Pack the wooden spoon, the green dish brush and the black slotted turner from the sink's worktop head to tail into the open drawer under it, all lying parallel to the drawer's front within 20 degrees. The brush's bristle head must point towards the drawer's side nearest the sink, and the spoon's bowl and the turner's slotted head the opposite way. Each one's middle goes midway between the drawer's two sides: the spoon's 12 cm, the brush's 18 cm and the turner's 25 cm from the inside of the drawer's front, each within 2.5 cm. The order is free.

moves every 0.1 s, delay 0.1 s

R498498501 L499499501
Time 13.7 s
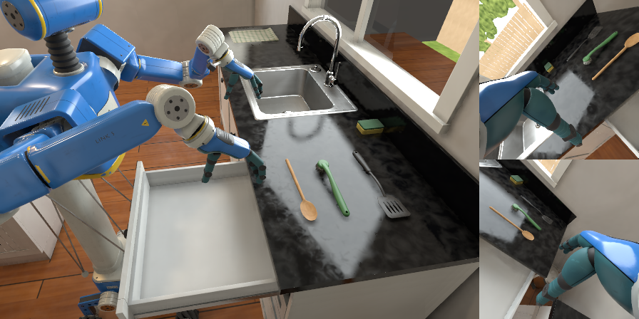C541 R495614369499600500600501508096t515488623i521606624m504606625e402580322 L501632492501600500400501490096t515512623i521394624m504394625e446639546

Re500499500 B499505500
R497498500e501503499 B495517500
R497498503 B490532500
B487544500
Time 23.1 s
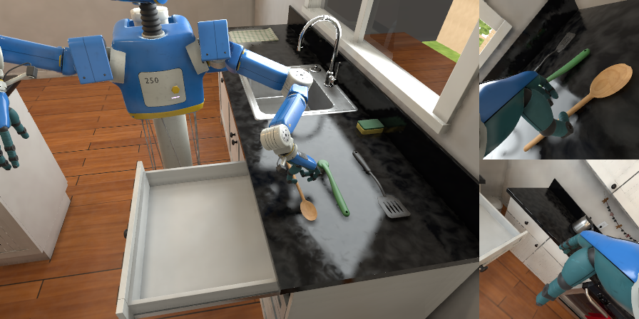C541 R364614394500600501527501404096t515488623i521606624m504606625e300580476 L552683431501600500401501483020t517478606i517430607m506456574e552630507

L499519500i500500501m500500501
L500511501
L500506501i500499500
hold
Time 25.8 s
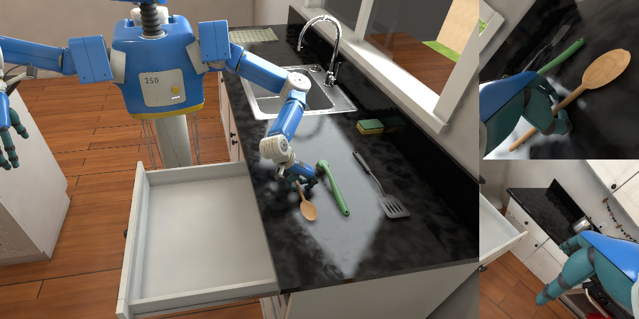C541 R364614394500600501527501404096t515488623i521606624m504606625e300580476 L552691431501600500401501483013t517473606i518433608m506457575e551635508

Lt500498500i500505500
Li500505500
Lt500498500i501505500
Lt500497500i500505500
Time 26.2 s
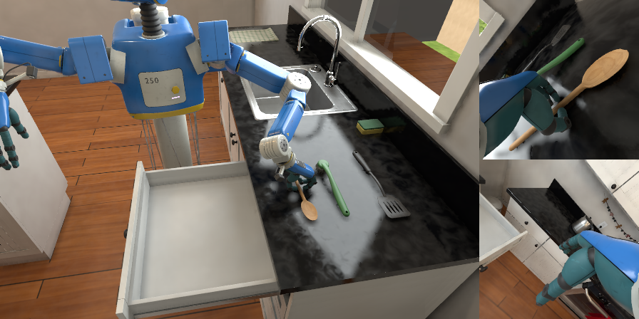C541 R364614394500600501527501404096t515488623i521606624m504606625e300580476 L552691431501600500401501483008t517471606i518439608m506457575e551635508

Lt500496500i500505500
Lt500496500i500505500
Lt500496500i500505500
Lt500500499i500501499
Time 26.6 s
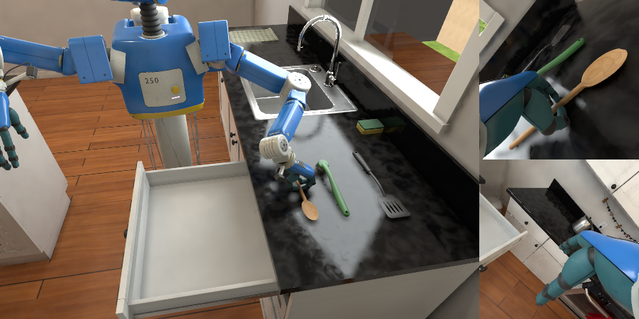C541 R364614394500600501527501404096t515488623i521606624m504606625e300580476 L552691431501600500401501483001t517467607i518444608m506457575e551635508

Lt501498498i501502498m500500498
L500500501t501497497i501503497m500500497
L500500501m500500497
Lt500497499i500504499m500500497
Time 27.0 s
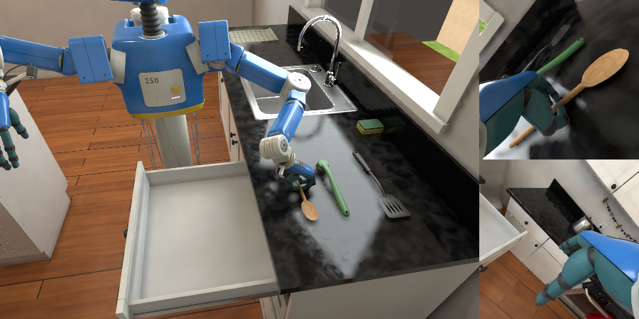C541 R364614394500600501527501404096t515488623i521606624m504606625e300580476 L552691431501600500401501483001t518466606i519444607m506457572e551635508

L500500501m500500497
L500501501m500500497
L500501501m500500497
hold
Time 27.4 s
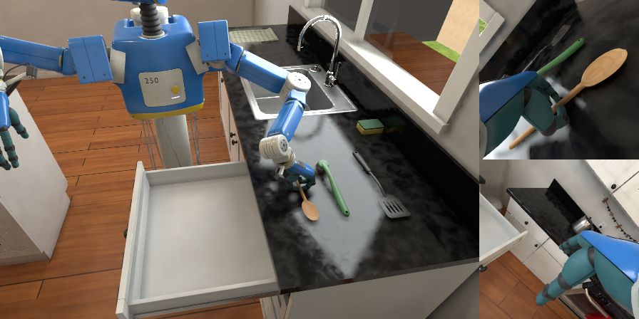C541 R364614394500600501527501404096t515488623i521606624m504606625e300580476 L552691431501600500401501483000t518466606i519444608m506456568e551635508

Lm500500497
hold
Lm500500497
hold
L500498501
L499494500m500499499
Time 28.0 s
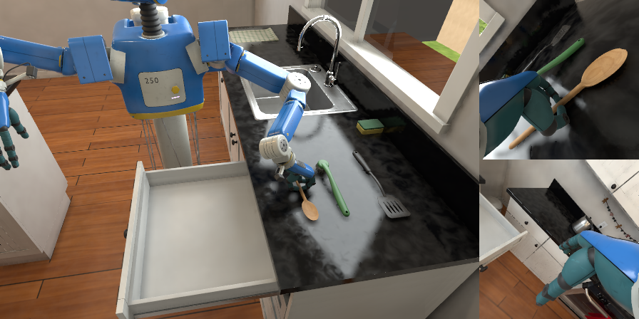C541 R364614394500600501527501404096t515488623i521606624m504606625e300580476 L552691431501600500401501483000t518466606i519444608m506456564e551635508

L499487500
L498476500
L495470500e503486495
L489469500e503479491
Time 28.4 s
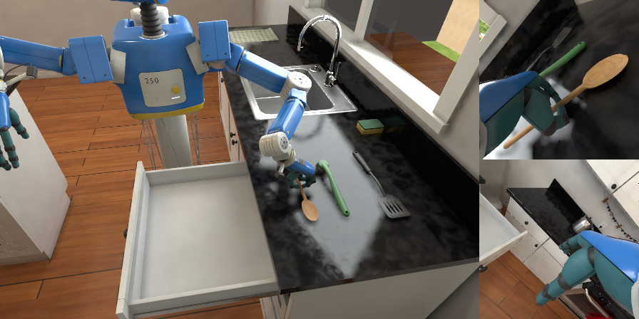C541 R364614394500600501527501404096t515488623i521606624m504606625e300580476 L551687431501600500401501483001t518466606i519444608m506455563e551633507

L485475499e502478489
L485483499i501505497e500483489
L489491499e499491492
Re499504498 L494495500e499496495
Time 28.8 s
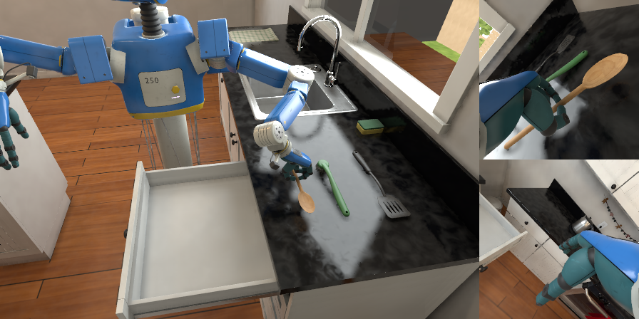C541 R364614394500600501527501404096t515488623i521606624m504606625e300579477 L546677430501600500401501483001t518466606i519444608m506455563e552625504

hold
hold
hold
L491498498e498497492
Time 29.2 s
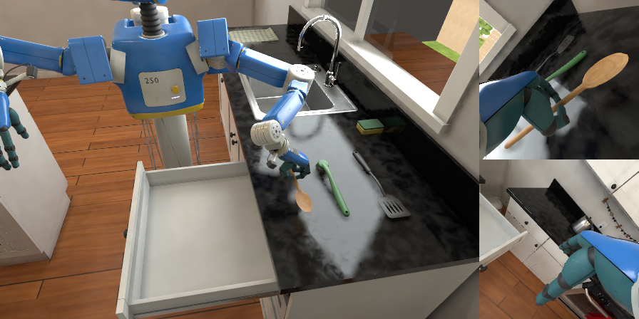C541 R364614394500600501527501404096t515488623i521606624m504606625e300580476 L545677430501600500401501483001t518466606i519444608m506455563e552625503

Re500500500 L479498495e495494484
L464499492e491490474
Re501497501 L454499490e486486466
L444499487501499501500e481485459
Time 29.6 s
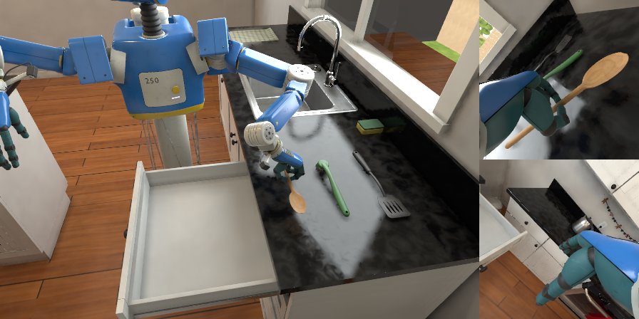C541 R364614394500600501527501404096t515488623i521606624m504606625e300580476 L538676428501600500401501483001t518466606i519444608m506455563e551622498

L441498486e475484455
L440498486e471482454
Re499502499 L441497488500500500500e468479457
L441497489e464478458
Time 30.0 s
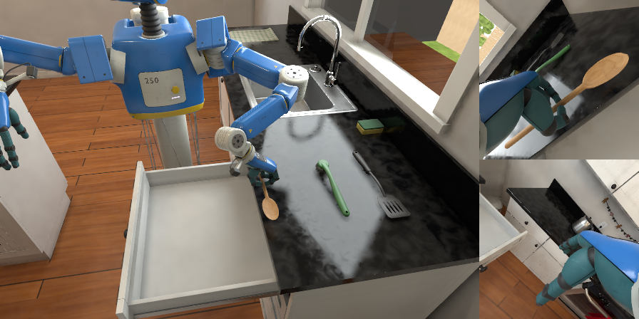C541 R364614394500600501527501404096t515488623i521606624m504606625e300580476 L515677422500600501402501482001t518466606i519444608m506455563e542616482

L441498490e460477460
Re500503499 L441499490e455477461
L442500488e450477464
L443504488e446481467
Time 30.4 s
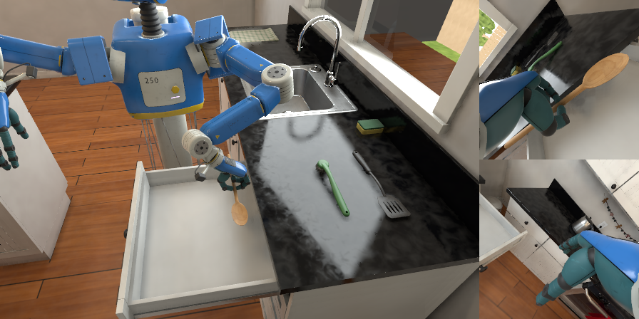C541 R364614394500600501527501404096t515488623i521606624m504606625e300580476 L489677416501600500402501482001t518466606i519445608m506455563e522605461

Re499502499 L444510488e444489472
L445519490e443501476
L447526490e445515481
L451531492e448526487
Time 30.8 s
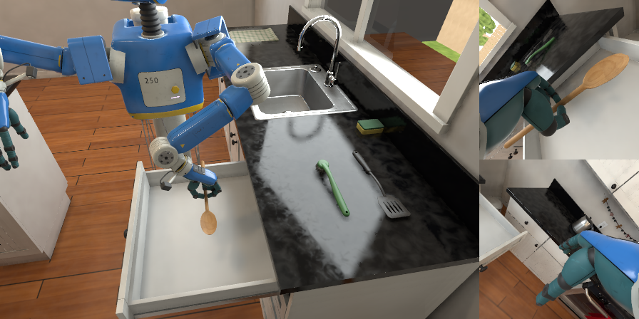C541 R363614394500600501527501404096t515488623i521606624m504606625e300580476 L467683411501600501402501482001t518466606i519445608m506455563e500604451

Re500502499 L455536494e450532492
L459540495
L463543495
L471543497
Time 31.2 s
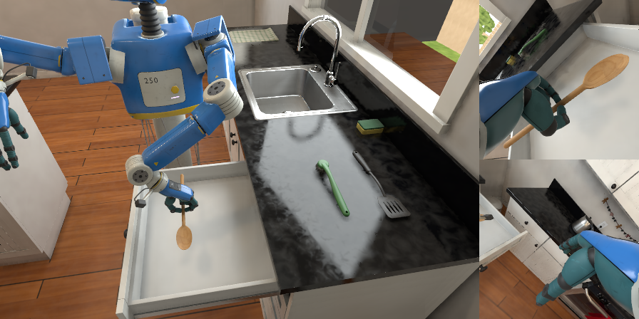C541 R364614394500600501527501404096t515488623i521606624m504606625e300580476 L451695408501600501402501482001t518466606i519445608m506455563e485614449

L481543499
L491538501e478536510
L498531501e487533511
L502525502e492528510
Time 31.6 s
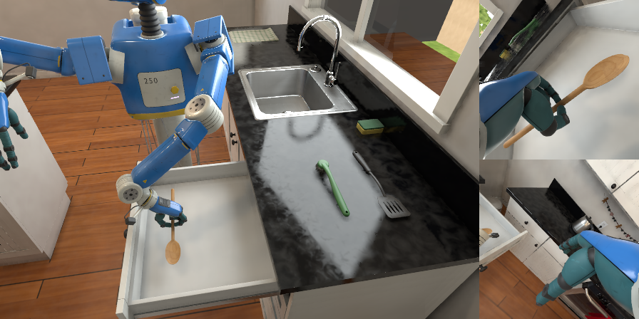C541 R363614394500600501527501404096t515488623i521606624m504606625e300580476 L442712406501600501402501482001t518466606i519445608m506455563e472628452

L502521502e492523509
L501519501499500500500e490519509
L500517500e487518509
L500513500e488515508
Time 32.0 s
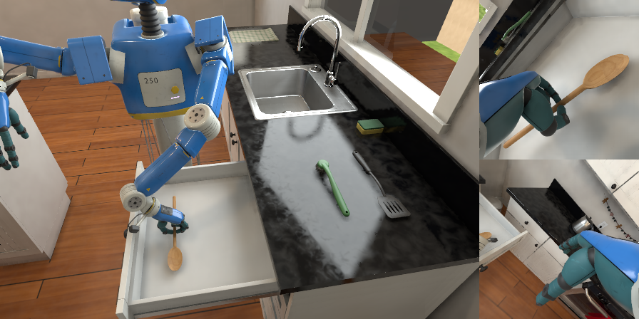C541 R364614394500600501527501404096t515488623i521606624m504606625e300580476 L442722406500600501402501482001t518466606i519445608m506455563e469638455

L500508501e491511507
L501503501
hold
hold
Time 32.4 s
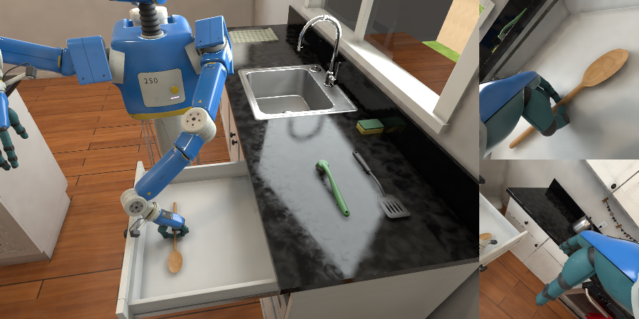C541 R363614394500600501527501404096t515488623i521606624m504606625e300580476 L442727406501600501402501482001t518466606i519445608m506455563e466642458

hold
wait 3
L502499502
hold
hold
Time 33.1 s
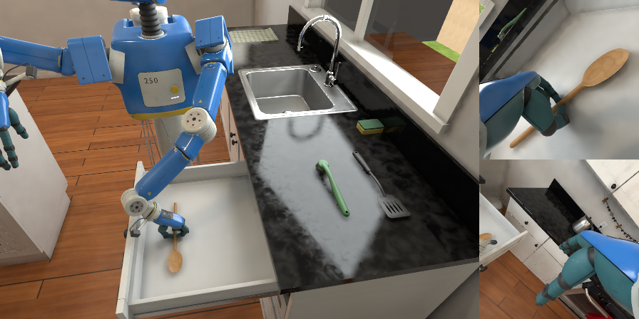C541 R363614394500600501527501404096t515488623i521606624m504606625e300580476 L442727406501600500402501482001t518466606i519445607m506455563e466642458

hold
Li501503499
Lt500499500i500501500
Lt500501500i500499500
L501499501t500504501i499497499
Lt500506501i499495500
Lt499510501i498487500m500501505
Lt499511501i499489500m500500506
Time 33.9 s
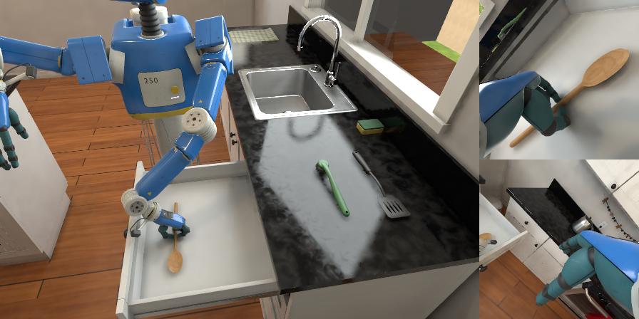C541 R363614394500600501527501404096t515488623i521606624m504606625e300580476 L442727406501600500402501482007t518470607i518440607m506456563e466642458

Lt499510501m500500506
L500498501t499506499i500498500m500500506
L500491501
L501482501t500500499i500501500m500500503
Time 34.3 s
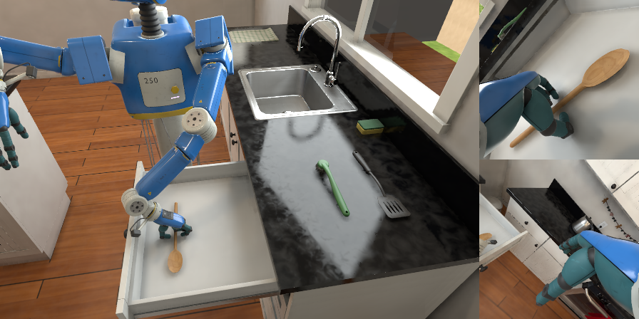C541 R363614394500600501527501404096t515488623i521606624m504606625e300580476 L442727406500600500402501482022t517480607i517431607m506456571e466642458

L502469501t501495500m500500502
L503460501t501494500
L508453502e525474488
Re500502499 L514452504t500501500e530472489
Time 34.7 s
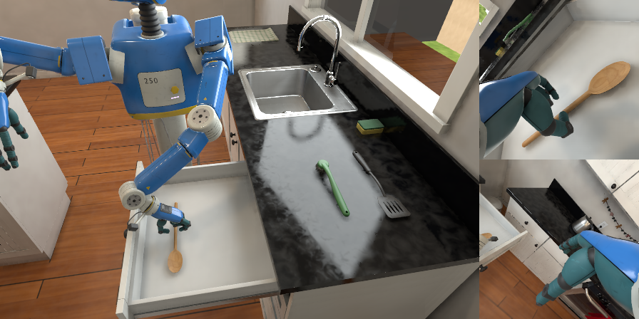C541 R363614394500600501527501404096t515488623i521606624m504606625e300580476 L442716406501600500402501482018t517477606i517432607m506456574e473637455

L523452504t499499500i500502500m500500498
L530454505t499500500i500499500m499500500e539469494
L536454506t500499500e540456495
Re500501500 L540456509t500501500i499497500m500500501e537446497
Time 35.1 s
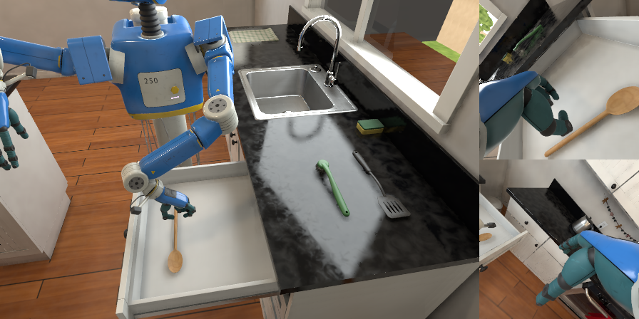C541 R363614394500600501527501404096t515488623i521606624m504606625e300580476 L450698407500600500402500482016t517476606i517432607m506456573e487625451

L543458511e536442502
L546461512e537451508
Re499502499 L549470513t500501500e540466514
L553477512t500501500i500499500
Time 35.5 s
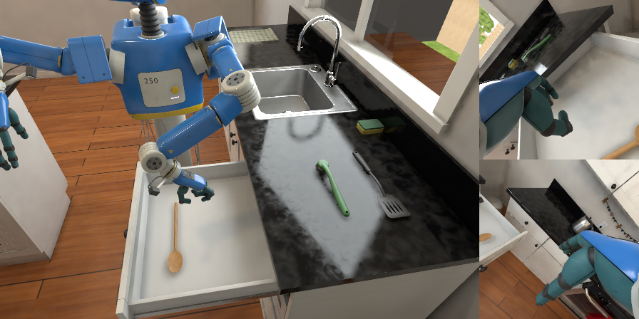C541 R363614394500600501527501404096t515488623i521606624m504606625e300579477 L466682411501600500402501482018t517476606i517429607m506456574e503604452

L556484513
L557487513t500501500
L558493515
L559495515t500501500i500499500e537489529
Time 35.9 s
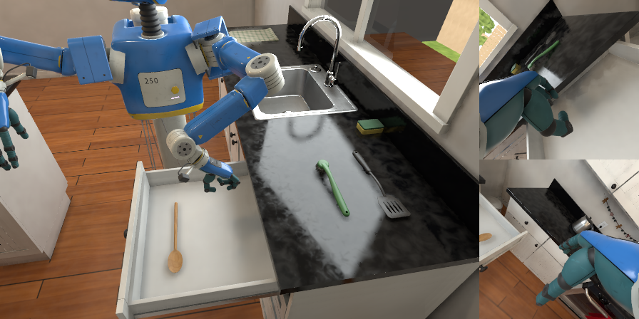C541 R364614393500600501527501404096t515488623i521606624m504606625e300580476 L487675416500600500402500482020t517477606i517429607m506456574e521597461

Re500501499 L559497515t500501500e535490531
L558498514t500501500e532492532
Re500499500 L558499514e530494533
L559500514t500501500i500499500e528495534
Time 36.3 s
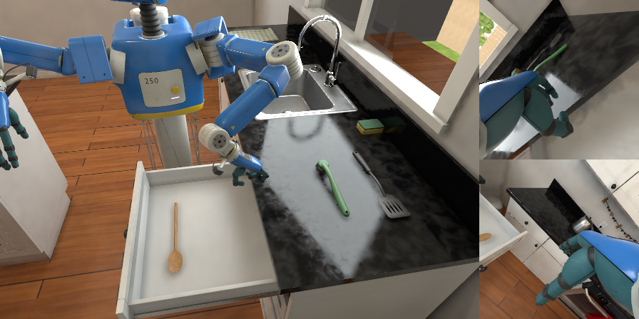C541 R364614394500600501527501404096t515488623i521606624m504606625e300580476 L510674421500600500402500482021t517478606i517428607m506456574e535593474

L559498515e525494535
Re499502499 L559499516t500502500i500499500e523496535
L559498516e520496535
Re500499500 L559498516i500499500e518497533
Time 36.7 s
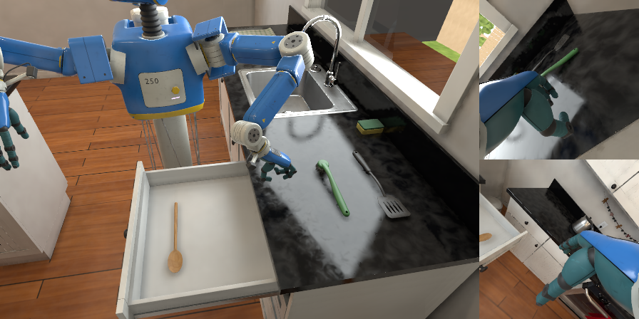C541 R364614394500600501527501404096t515488623i521606624m504606625e300581476 L532674427500600500402500482023t517479606i517427607m506456574e545591488

L559499516e515498532
L559498515t499501500i499499500e512498530
Re500501499 L557498516e510499527
L554496515i500499500e508499524
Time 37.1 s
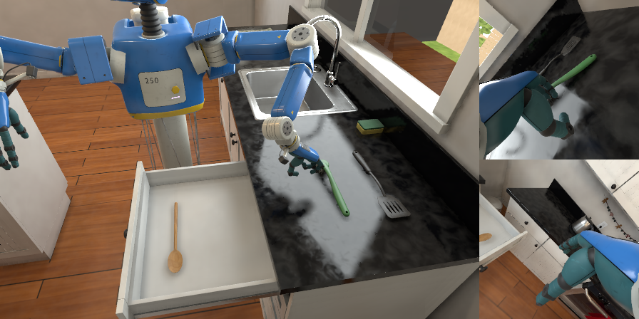C541 R364614394500600501527501404096t515488623i521606624m504606625e300581476 L556674433500600501402500482024t517481606i517426607m506456574e551590501

L548497513
L539498510
L529498507
L519498504
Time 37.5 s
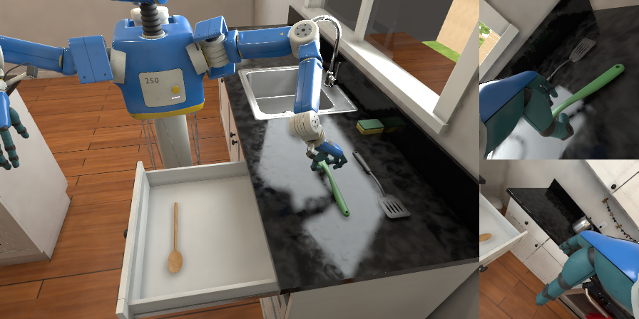C541 R364614394500600501527501404096t515488623i521606624m504606625e300580476 L576674439500600500402500482025t516481606i516425608m506456574e554590511

L509499502
hold
hold
hold
